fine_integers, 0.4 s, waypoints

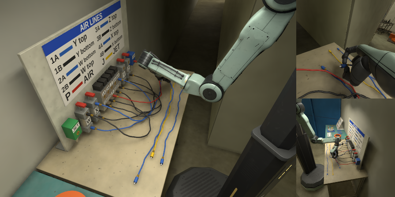R 543 69 97, 39 -14 -91, -34 -94 0, 0, tips 20 51 128, 37 71 128, 8 54 76, -14 52 67. Base. Camera -246 604 762, 66 -36 -66, -48 -88 0
54332,6880,9683,29545,-5256,6498,0,1988,5128,12794,3723,7054,12823,798,5436,7560,-1356,5202,6738,0,0,0

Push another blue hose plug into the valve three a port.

54445,12130,10623,30114,-1051,6213,52,2642,6612,11921,2638,6044,12382,798,5436,7360,-1356,5302,6538,2,0,-1
